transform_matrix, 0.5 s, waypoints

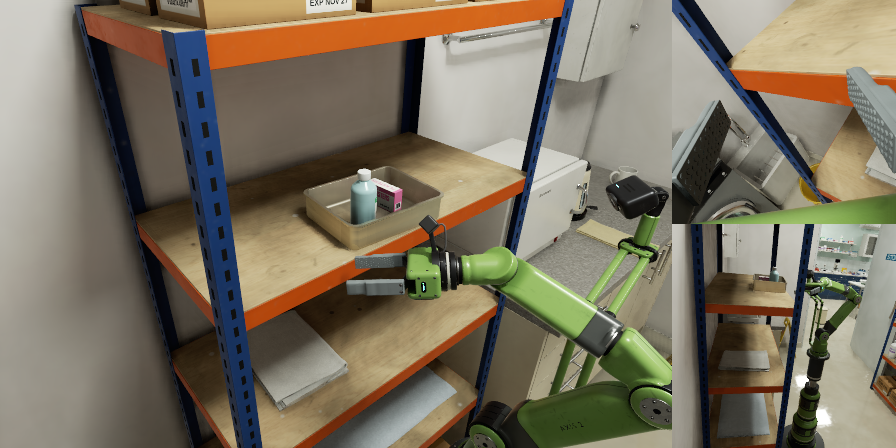R 227 165 1399, 73 67 -15, 64 -74 -18, 90. Camera -253 595 1875, 67 -54 -50, -63 -78 -1
matrix: 0.231 0.644 0.729 0.227 -0.039 -0.743 0.668 0.165 0.972 -0.182 -0.147 1.399; gripper: 0.090

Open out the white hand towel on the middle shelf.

matrix: 0.458 0.640 0.617 0.240 -0.153 -0.627 0.764 0.234 0.876 -0.444 -0.189 1.281
